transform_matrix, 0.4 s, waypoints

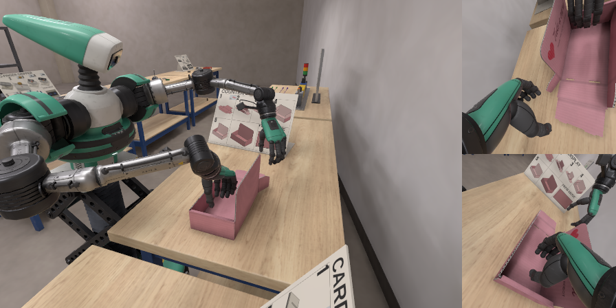R 535 -96 82, 0 1 -100, 2 100 1, 36, tips 15 22 124, 21 72 125, 4 72 125, -13 73 122, -28 75 109. L 629 183 108, -14 15 -98, -66 73 21, 67, tips 15 -6 124, 21 -88 125, 4 -88 125, -13 -88 122, -28 -90 109. Base. Camera 771 -630 497, -30 85 -43, 95 32 -1
right matrix: -1.000 0.025 -0.001 0.535 0.025 1.000 0.008 -0.096 0.002 0.008 -1.000 0.082; gripper: 0.036; thumb: 0.015 0.022 0.124; index: 0.021 0.072 0.125; middle: 0.004 0.072 0.125; ring: -0.013 0.073 0.122; little: -0.028 0.075 0.109
left matrix: -0.742 -0.656 -0.138 0.629 -0.670 0.726 0.153 0.183 0.000 0.206 -0.978 0.108; gripper: 0.067; thumb: 0.015 -0.006 0.124; index: 0.021 -0.088 0.125; middle: 0.004 -0.088 0.125; ring: -0.013 -0.088 0.122; little: -0.028 -0.090 0.109
base: 0.000 0.000 0.000

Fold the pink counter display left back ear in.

right matrix: -1.000 0.028 0.000 0.534 0.028 1.000 0.013 -0.085 0.000 0.013 -1.000 0.045; gripper: 0.049; thumb: 0.015 0.013 0.124; index: 0.021 0.081 0.125; middle: 0.004 0.081 0.125; ring: -0.013 0.082 0.122; little: -0.028 0.083 0.109
left matrix: -0.742 -0.656 -0.137 0.628 -0.670 0.726 0.153 0.183 0.000 0.205 -0.979 0.108; index: 0.021 -0.087 0.125; ring: -0.013 -0.089 0.122; little: -0.028 -0.091 0.109
